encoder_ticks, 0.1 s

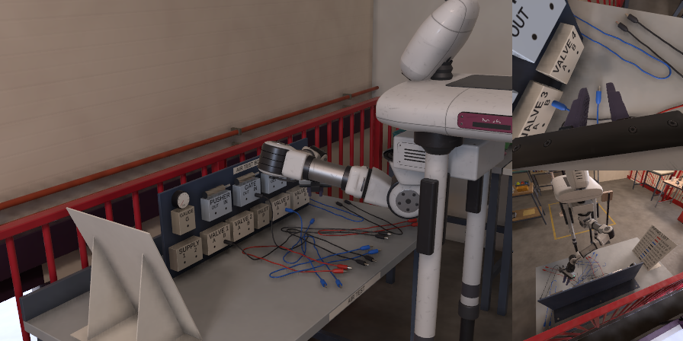R joints -24 103 103 107 105 39 -37, 749 -343 125, 35 -53 -77, -84 -55 -1, 28. Torso joints 655. Base. Camera -361 1349 824, 61 -74 -29, -78 -62 -4
1773,3219,3216,3263,3238,2496,1631,28,655,0,0,2048

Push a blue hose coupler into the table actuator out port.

1730,3170,3239,3241,3132,2437,1877,28,655,0,0,2048
